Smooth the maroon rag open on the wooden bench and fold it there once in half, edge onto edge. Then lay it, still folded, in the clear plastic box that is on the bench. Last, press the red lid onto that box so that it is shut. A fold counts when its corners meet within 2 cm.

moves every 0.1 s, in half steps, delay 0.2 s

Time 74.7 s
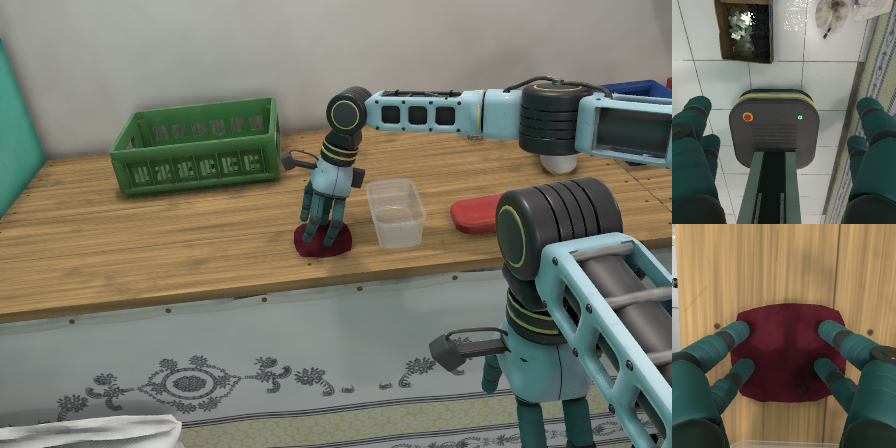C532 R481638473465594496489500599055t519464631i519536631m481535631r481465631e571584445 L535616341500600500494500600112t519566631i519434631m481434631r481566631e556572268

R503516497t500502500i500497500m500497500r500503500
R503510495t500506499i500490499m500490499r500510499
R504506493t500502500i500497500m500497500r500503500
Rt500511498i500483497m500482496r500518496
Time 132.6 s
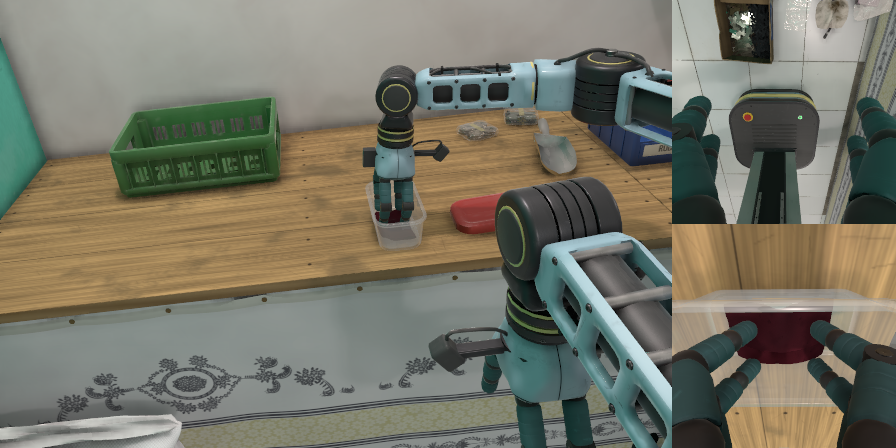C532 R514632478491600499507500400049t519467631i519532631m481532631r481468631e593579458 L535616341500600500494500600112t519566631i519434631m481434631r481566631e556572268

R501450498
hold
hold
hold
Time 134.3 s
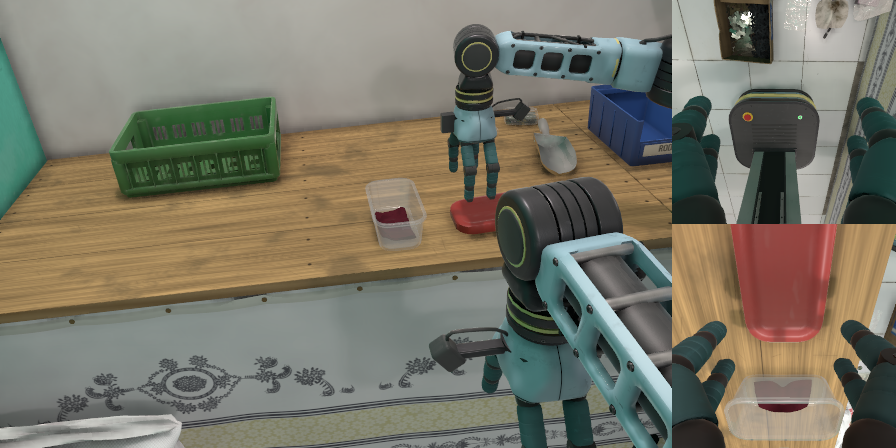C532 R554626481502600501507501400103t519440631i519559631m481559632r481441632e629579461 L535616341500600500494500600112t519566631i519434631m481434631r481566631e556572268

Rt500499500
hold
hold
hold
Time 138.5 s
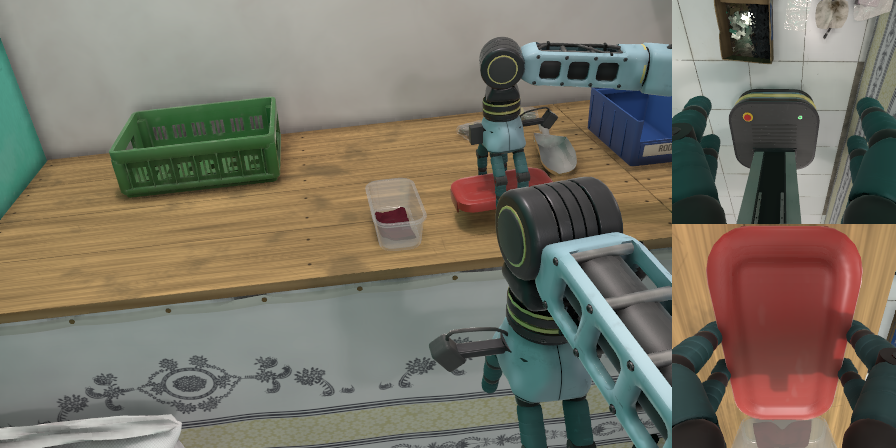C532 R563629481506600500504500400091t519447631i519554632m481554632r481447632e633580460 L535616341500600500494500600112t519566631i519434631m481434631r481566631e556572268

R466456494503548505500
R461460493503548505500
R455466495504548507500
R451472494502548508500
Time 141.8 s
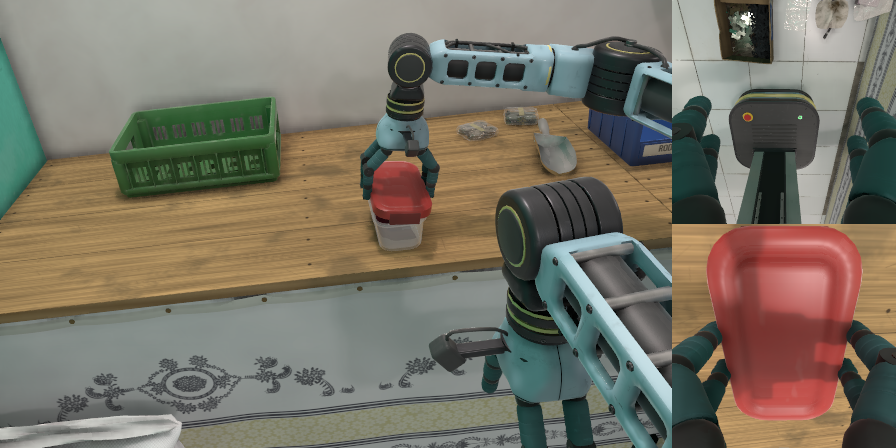C532 R517624477489599505401489491091t519447631i519554632m481554632r481447632e598578460 L535616341500600500494500600112t519566631i519434631m481434631r481566631e556572268

R495508503
R493502506
R493500506
R493500506498500500500
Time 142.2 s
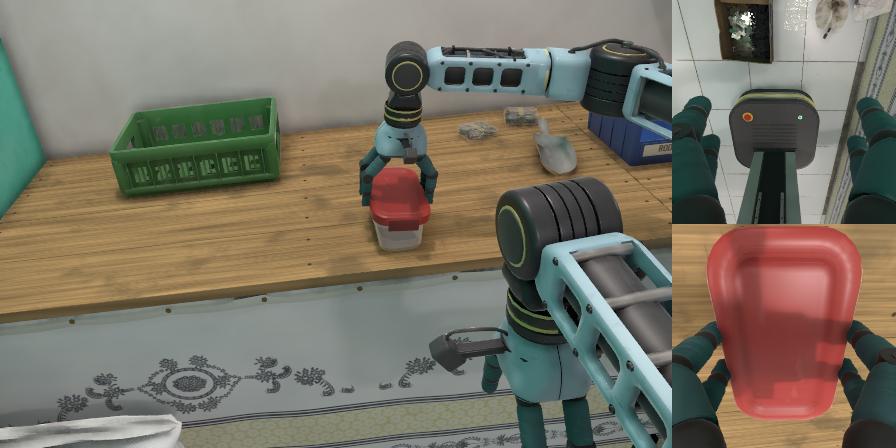C532 R516626477489599505401490491091t519447631i519554632m481554632r481447632e597578460 L535616341500600500494500600112t519566631i519434631m481434631r481566631e556572268

R495500503496500499500
R497502503492500500500
R498504500492500500500
R498504500493500496500
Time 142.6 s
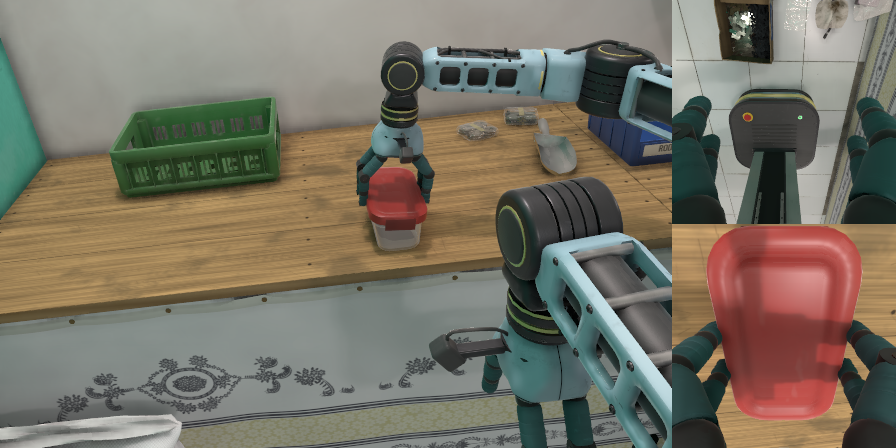C532 R515627478490599503401490492091t519447631i519554632m481554632r481447632e595578459 L535616341500600500494500600112t519566631i519434631m481434631r481566631e556572268

R498504500498500492500
R498506499499500488500
R498504499501500487500
R500504498501500487500
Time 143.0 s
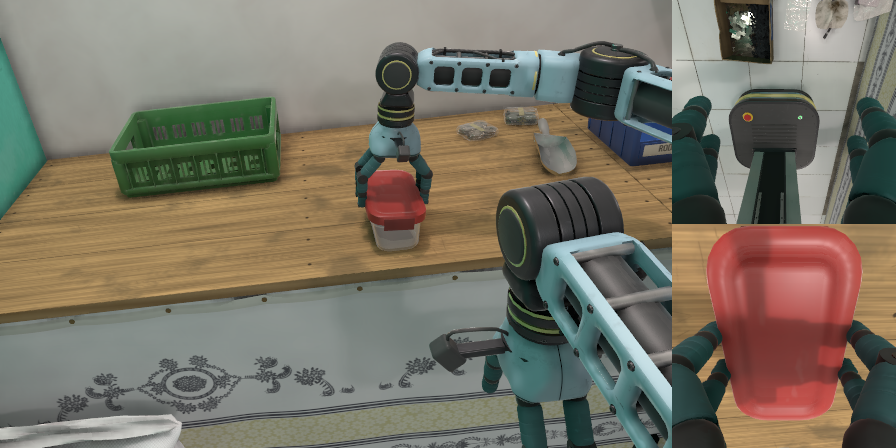C532 R515628478493600501401493492091t519447631i519554632m481554632r481447632e592578458 L535616341500600500494500600112t519566631i519434631m481434631r481566631e556572268

R500504498501500487500
R500508498
R501508498
R501508498501500498500
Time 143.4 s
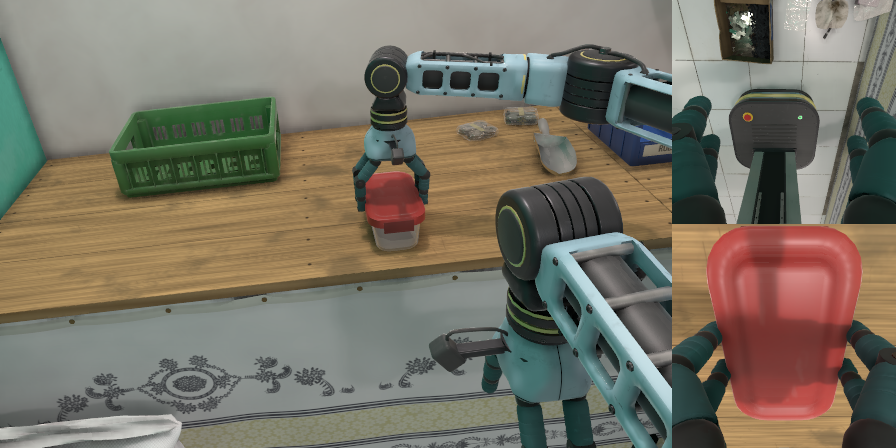C532 R514629478500600501400500492091t519447631i519554632m481554632r481447632e588578456 L535616341500600500494500600112t519566631i519434631m481434631r481566631e556572268

hold
hold
hold
R501506498
R502510500e495496497 Le500500502
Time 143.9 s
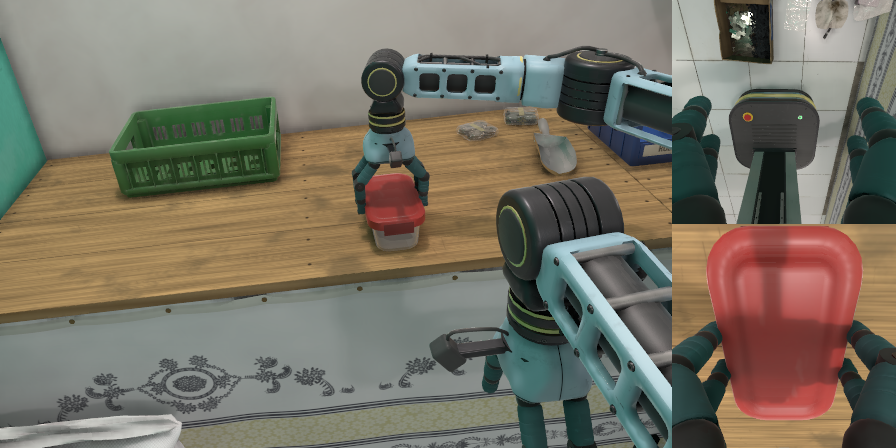C532 R514630478500600501400500492091t519447631i519554632m481554632r481447632e588579456 L535616341500600500494500600112t519566631i519434631m481434631r481566631e556572268

R502512500
R502514500
R502514500
hold
R501506498
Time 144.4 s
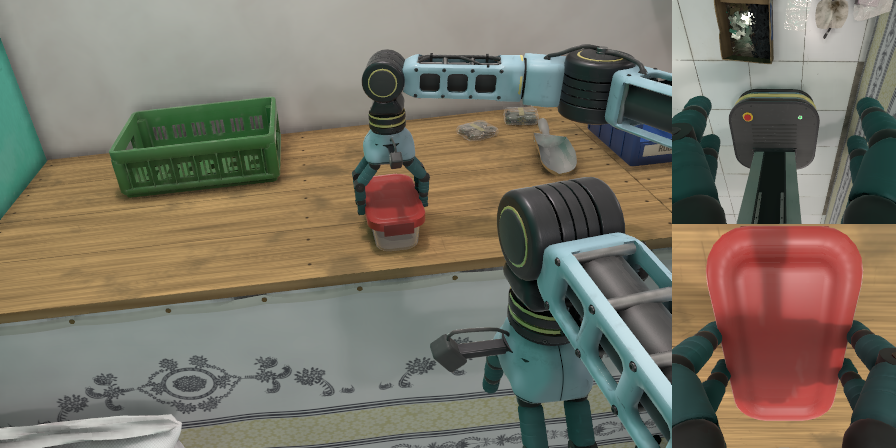C532 R514630478500600501400500492091t519447631i519554632m481554632r481447632e588578456 L535616340500600500494500600112t519566631i519434631m481434631r481566631e556572268

R502498500
R502490500
R502482500
hold
R503484497
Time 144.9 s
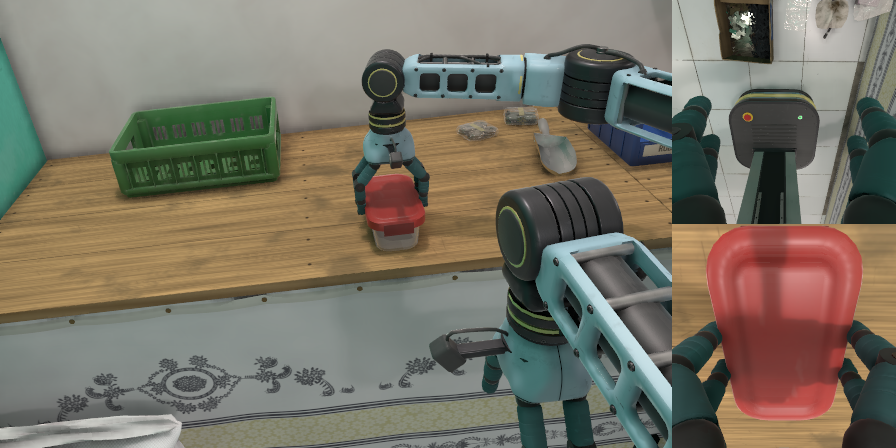C532 R514630478500600501400501492091t519447631i519554632m481554632r481447632e587578456 L535616341500600500494500600112t519566631i519434631m481434631r481566631e556572268

hold
hold
hold
R501506498
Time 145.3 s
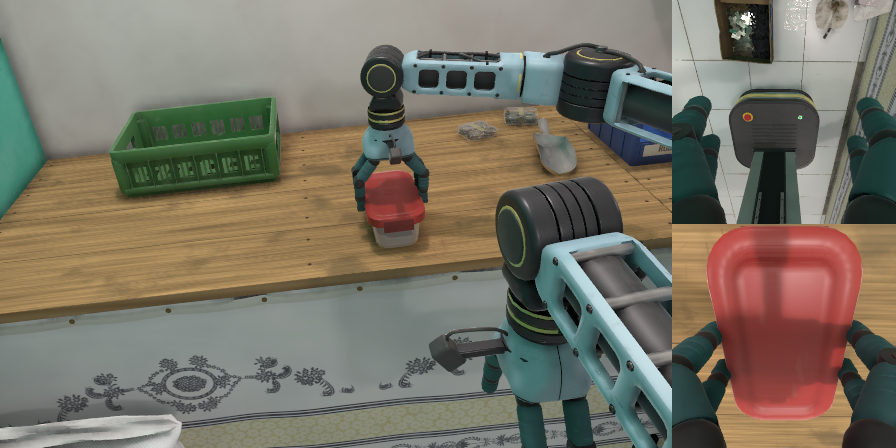C532 R514628478501600501400501492091t519447631i519554632m481554632r481447632e587578456 L535616341500600500494500600112t519566631i519434631m481434631r481566631e556572268

R501512498t500525500i500462498m500464499r500535499
R501512498t500508501i500487501m500488501r500512501
Rt500499500i500501500m500501500r500499500
Rt500497500i500503500m500503500r500497500
Rt500495501i500504501m500504501r500495501
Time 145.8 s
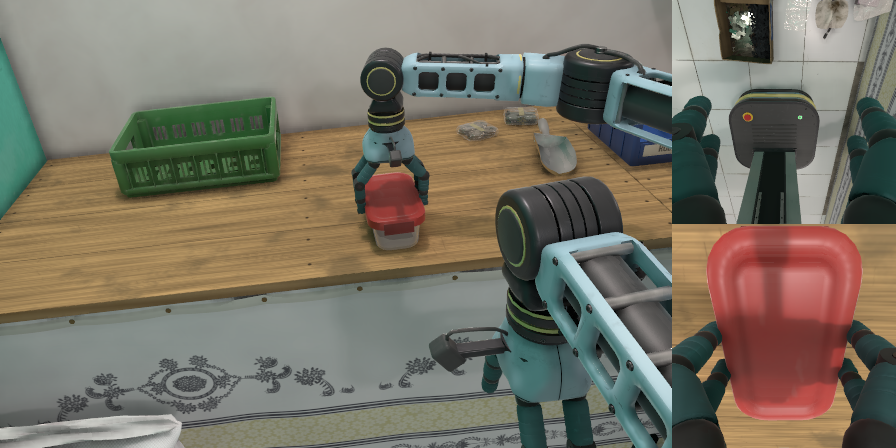C532 R514630478501600501400501492092t519446631i519555631m481555632r481446632e587578456 L535616341500600500494500600112t519566631i519434631m481434631r481566631e556572268

Rt500489500i500509500m500509500r500490500
hold
Rt500495499i500505499m500505499r500495499
Ri500501500r500499499
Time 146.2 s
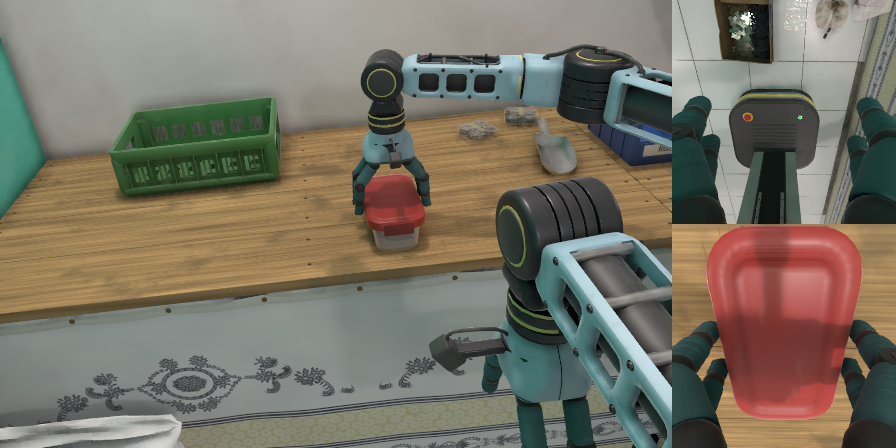C532 R514630478501600501400501492109t519437632i519562632m481562632r481438632e587578456 L535616341500600500494500600112t519566631i519434631m481434631r481566631e556572268

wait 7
R502496500
R502478500
R505456497
R515428486
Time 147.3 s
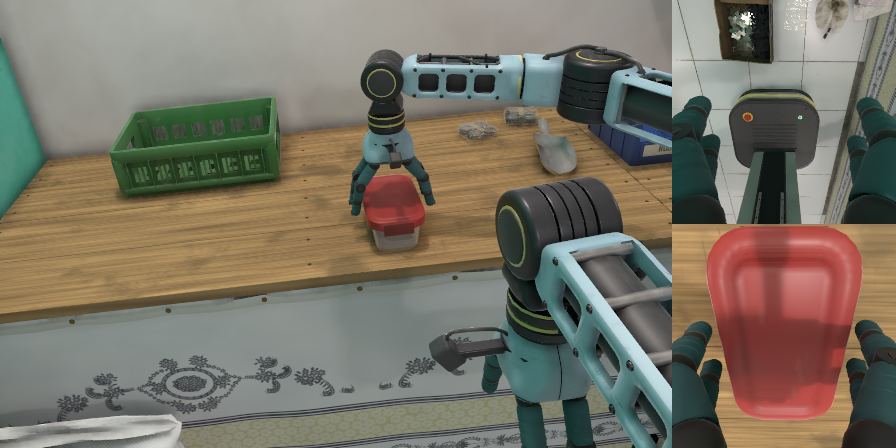C532 R514630478501600501400501492112t519435631i519565631m481565631r481435631e587578456 L535616341500600500494500600112t519566631i519434631m481434631r481566631e556572268

R530410474
R553410457
R572420442
R583432431
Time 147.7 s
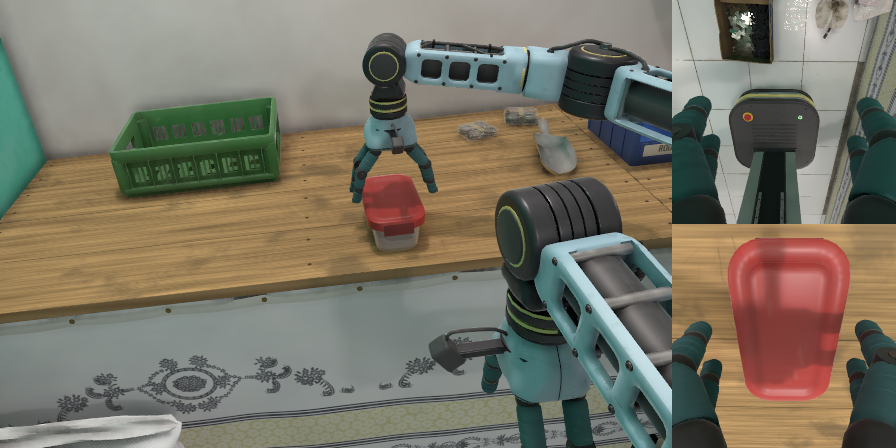C532 R517620476501600501400501492112t519435631i519565631m481565631r481435631e591576458 L535616341500600500494500600112t519566631i519434631m481434631r481566631e556572268

R587442430
R567458446
hold
hold
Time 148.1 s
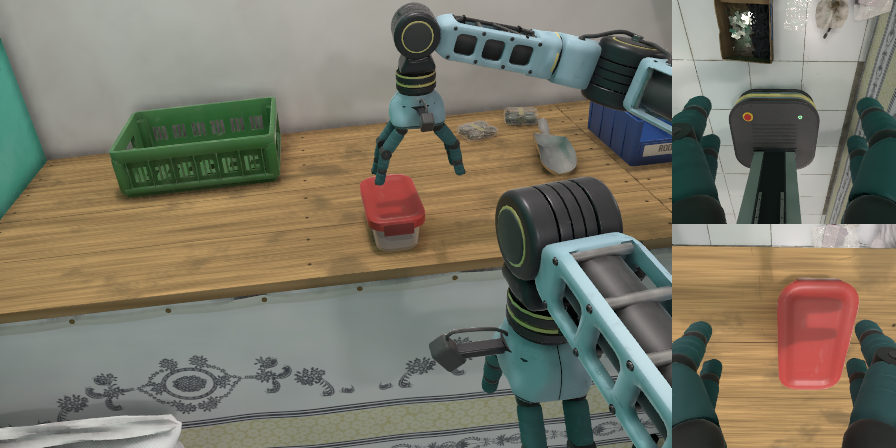C532 R528609467500600502400500492112t519435631i519565631m481565631r481435631e603576461 L535616341500600500494500600112t519566631i519434631m481434631r481566631e556572268

R508496492
hold
R503498497
hold
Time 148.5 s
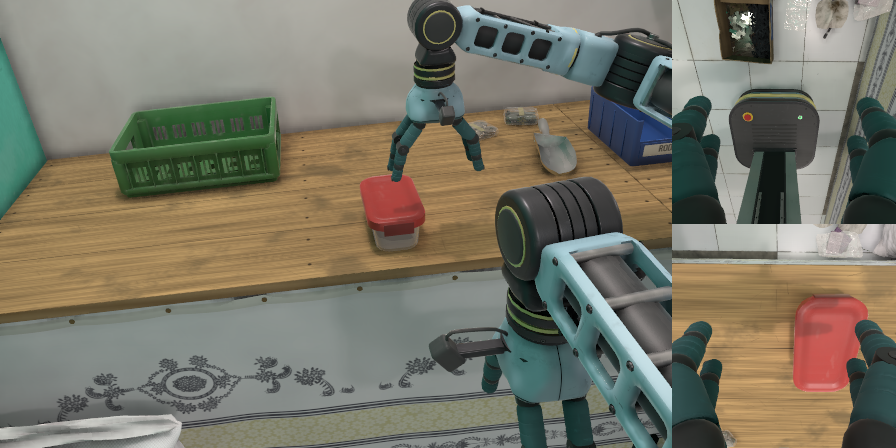C532 R532608464501600501400501492112t519435631i519565631m481565631r481435631e604576461 L535616341500600500494500600112t519566631i519434631m481434631r481566631e556572268

hold
hold
hold
hold
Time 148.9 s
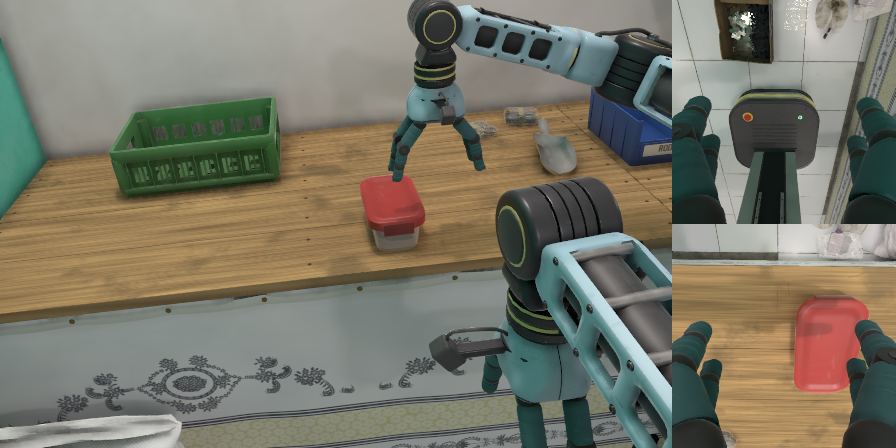C532 R532608464501600501400501492112t519435631i519565631m481565631r481435631e604576461 L535616341500600500494500600112t519566631i519434631m481434631r481566631e556572268

hold
hold
hold
hold
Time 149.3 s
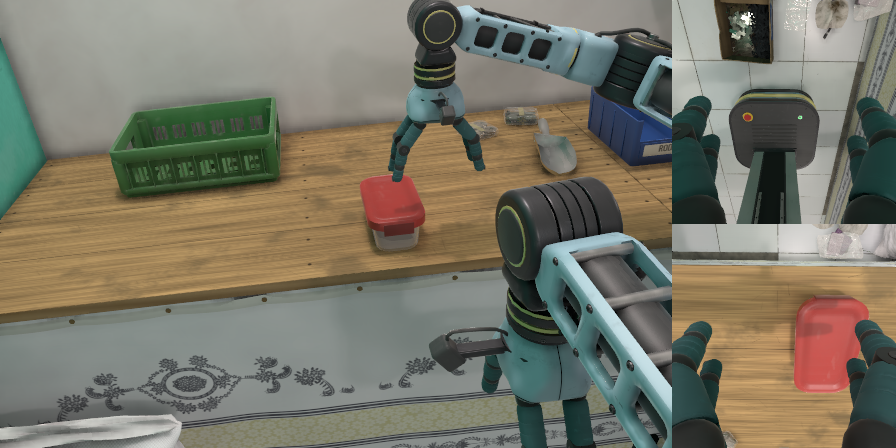C532 R532608464501600501400501492112t519435631i519565631m481565631r481435631e604576461 L535616341500600500494500600112t519566631i519434631m481434631r481566631e556572268

done
